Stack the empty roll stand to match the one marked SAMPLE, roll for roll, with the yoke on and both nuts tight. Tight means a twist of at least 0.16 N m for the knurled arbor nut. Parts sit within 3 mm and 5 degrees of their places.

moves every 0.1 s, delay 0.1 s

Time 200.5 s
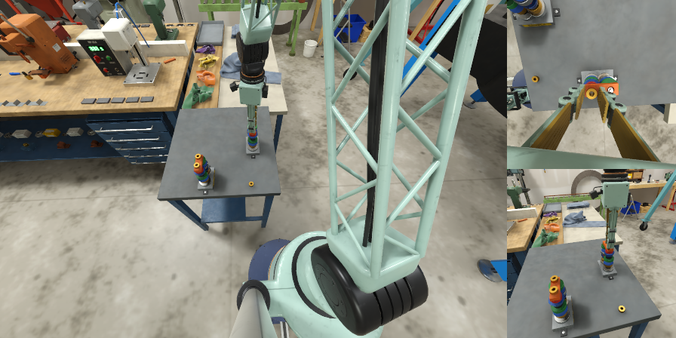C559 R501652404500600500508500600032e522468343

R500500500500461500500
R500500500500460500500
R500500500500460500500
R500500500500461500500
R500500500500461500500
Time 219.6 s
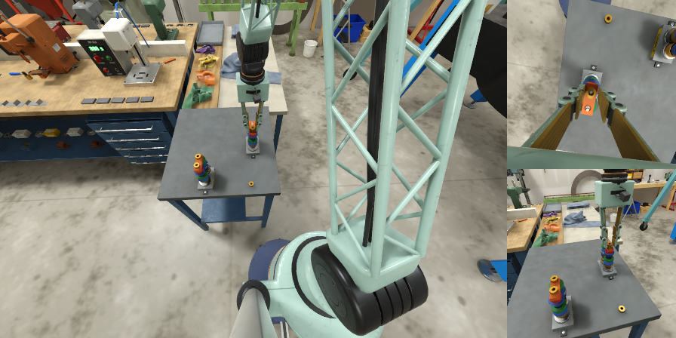C559 R501652404500600500400500491032e522468343

hold
hold
R500500500
hold
hold
R500500500500508500500
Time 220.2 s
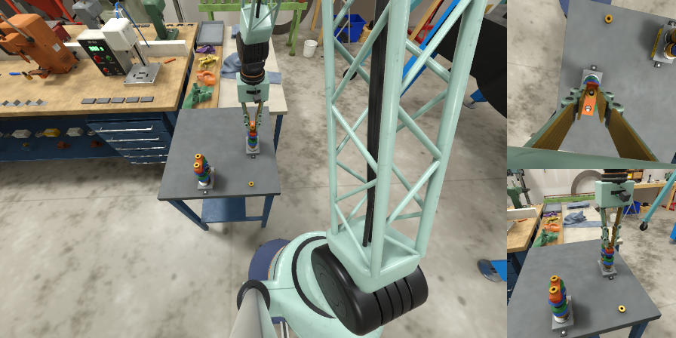C559 R501652404500600500400500491025e522468343

R500500500500524500500
R499500500500535500500
R499500500500538500500
R500500500500539500500
R500500500500540500500
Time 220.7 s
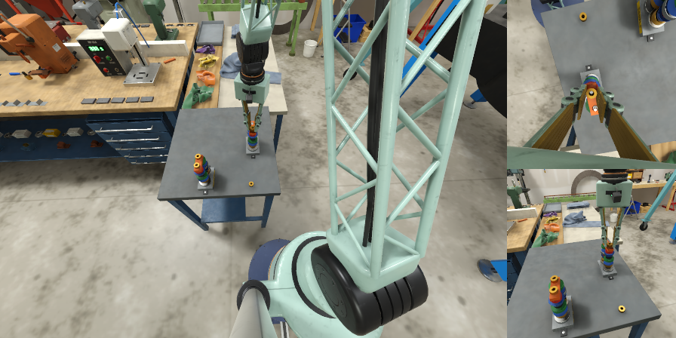C559 R501652404500600500407500537025e522468343

R500500500500540500500
R500500500500540500500
R500500500500540500500
R500500500500539500500
R500500500500538500500
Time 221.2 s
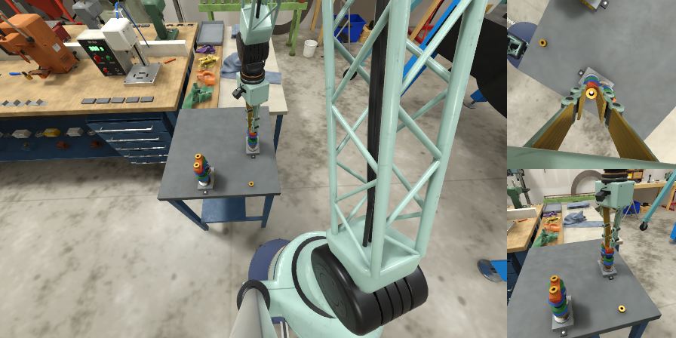C559 R501652404500600500460500592025e522468343

R500500500500539500500
R500500500500540500500
R500500500500540500500
R500500500500540500500
R500499500500540500500
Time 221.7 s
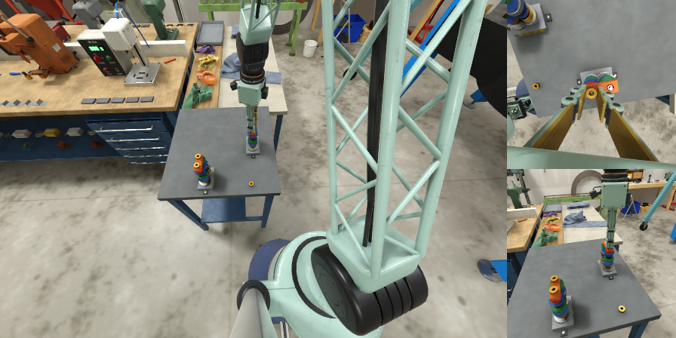C559 R501652404500600500543500590025e521468343

R500499500500539501500
R500499500500538500500
R500499500500538500500
R500499500500539500500
R500499499500539500500
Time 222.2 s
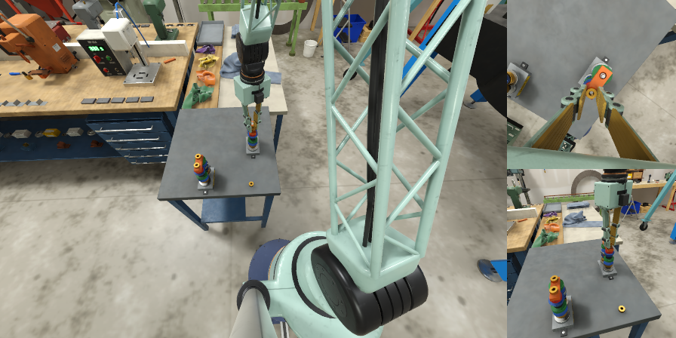C559 R501652404500600500590500544025e522468343

R500499500500539500500
R500499500500540501500
R500500500500532501500
R500500500500516500500
hold
